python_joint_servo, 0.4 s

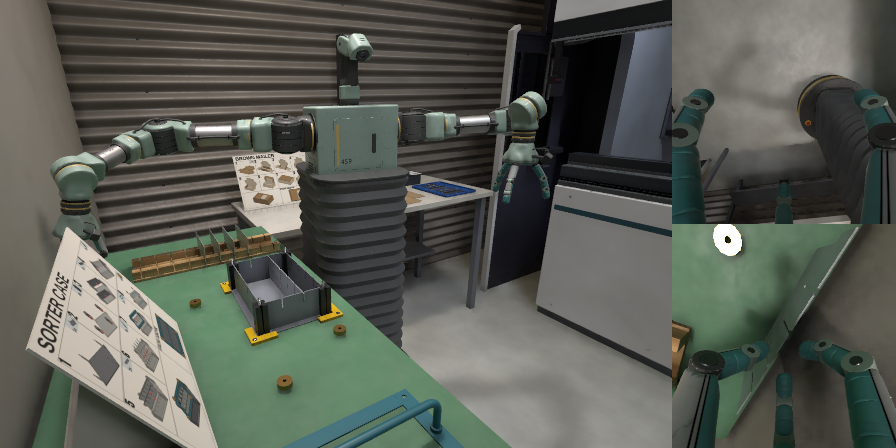R joints 80 104 -96 72 -113 81 -154, 201 -792 90, 4 -17 -98, 17 -97 17, 34, tips 0 -25 147, 22 13 146, -22 13 146. L joints 96 80 -85 124 -125 122 -57, 350 399 202, 0 0 -100, 50 -86 0, 142, tips 0 82 147, 71 -41 147, -71 -41 147. Torso joints 406. Base. Camera 1192 -424 472, -91 28 -32, 31 95 -3
right.servo_j([1.390, 1.817, -1.672, 1.255, -1.977, 1.419, -2.692])
right.gripper.move(0.034)
right.move_thumb(0.000, -0.025, 0.147)
right.move_index(0.022, 0.013, 0.146)
right.move_middle(-0.022, 0.013, 0.146)
left.servo_j([1.681, 1.397, -1.483, 2.165, -2.180, 2.133, -0.999])
left.gripper.move(0.142)
left.move_thumb(0.000, 0.082, 0.147)
left.move_index(0.071, -0.041, 0.147)
left.move_middle(-0.071, -0.041, 0.147)
torso.move(0.406)
base.move(0.000, 0.000, 0.000)

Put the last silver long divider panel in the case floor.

right.servo_j([1.392, 1.791, -1.774, 1.236, -1.904, 1.305, -2.638])
right.move_index(0.022, 0.012, 0.146)
